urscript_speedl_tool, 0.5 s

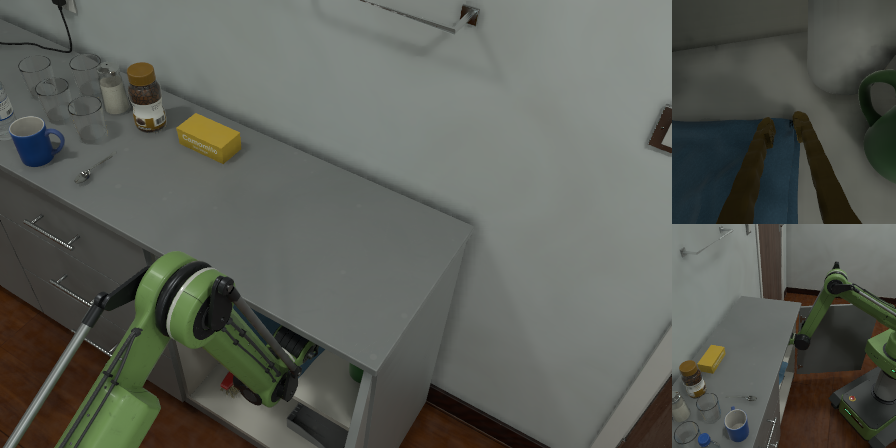R 20 1429 989, 30 72 62, 91 0 -42, 23. Camera 1893, 2 72 69, 100 -3 0

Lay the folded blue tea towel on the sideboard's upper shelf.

speedl(in_tool([0.009, -0.059, -0.083, -0.06, 0.01, 0.08]), a=5)
rq_move(154)
